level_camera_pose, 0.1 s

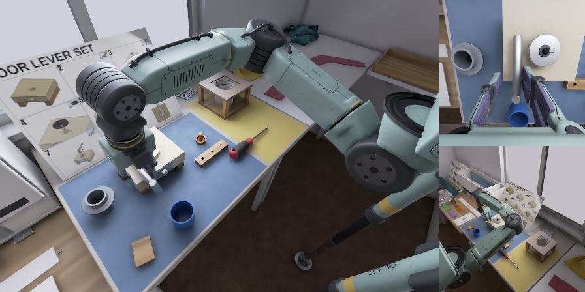R -175 417 276, -12 99 11, 68 0 73, 40. Base. Camera 504, 3 75 67, 100 -4 0
R456604319488599511568500573040 B500500500

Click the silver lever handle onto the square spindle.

R457604320
